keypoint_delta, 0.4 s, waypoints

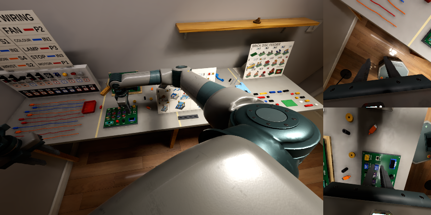R -233 638 442, 0 100 0, 11 0 -99, 21. L -541 569 110, 0 100 0, 66 0 75, 50. Base. Head -33 54. Camera 695, 0 81 59, 100 0 0

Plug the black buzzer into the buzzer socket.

R658461487511500504486500495 L501500500 B500500500
